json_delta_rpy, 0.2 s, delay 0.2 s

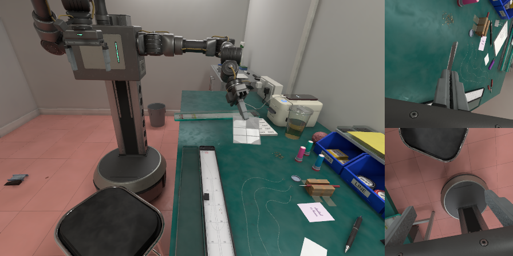R 449 85 1049, 0 0 -100, 0 -100 0, 110. L 499 668 879, 67 26 -70, 72 0 69, 2. Camera 1150 433 1182, -88 4 -48, 3 100 3

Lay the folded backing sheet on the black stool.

{"left": {"position": {"x": 16.6, "y": -34.0, "z": 5.3}, "rotation": {"roll": 2.7, "pitch": 1.7, "yaw": -2.7}, "grip": 0.00}}
